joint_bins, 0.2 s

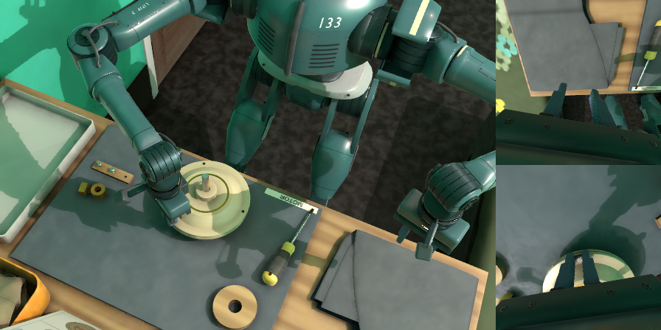R joints 83 29 -90 89 -96 86 -91, 495 -115 72, 0 0 -100, -48 -88 0, 14. L joints 104 75 -94 110 -83 97 -159, 401 363 191, 0 0 -100, -26 -97 0, 40. Torso joints 330. Base. Camera 938 228 1104, -51 -20 -83, -42 91 4

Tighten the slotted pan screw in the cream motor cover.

129 127 127 128 129 126 49 32 128 128 128 128 128 128 128 93 128 128 128 128
